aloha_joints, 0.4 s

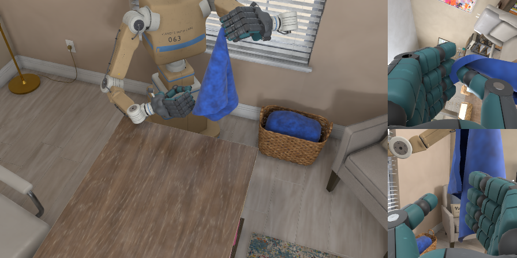R joints 17 36 94 142 -61 5, 558 -186 979, 30 90 33, 95 -32 2, 52, tips 0 -40 180, 43 37 183, 14 37 183, -14 37 183, -43 37 183. L joints 96 22 35 113 -85 -34, 672 -59 1360, -12 -99 8, -35 -3 -93, 0, tips 0 17 180, 43 -4 183, 14 -4 183, -14 -4 183, -43 -4 183. Torso joints 367. Camera 1728 -751 2145, -61 31 -73, 45 89 0
[1.682, 0.376, 0.605, 1.978, -1.487, -0.602, 0.00, 0.000, 0.017, 0.180, 0.043, -0.004, 0.183, 0.014, -0.004, 0.183, -0.014, -0.004, 0.183, -0.043, -0.004, 0.183, 0.291, 0.635, 1.640, 2.472, -1.073, 0.091, 0.33, 0.000, -0.040, 0.180, 0.043, 0.037, 0.183, 0.014, 0.037, 0.183, -0.014, 0.037, 0.183, -0.043, 0.037, 0.183, 0.367]

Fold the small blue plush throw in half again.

[1.874, 0.365, 0.176, 2.010, -1.658, -0.818, 0.00, 0.000, -0.006, 0.168, 0.043, 0.006, 0.178, 0.014, 0.006, 0.178, -0.014, 0.006, 0.178, -0.043, 0.006, 0.178, 0.307, 0.620, 1.604, 2.476, -1.146, 0.099, 0.33, 0.000, -0.041, 0.180, 0.043, 0.037, 0.184, 0.014, 0.038, 0.183, -0.014, 0.038, 0.183, -0.043, 0.037, 0.184, 0.368]
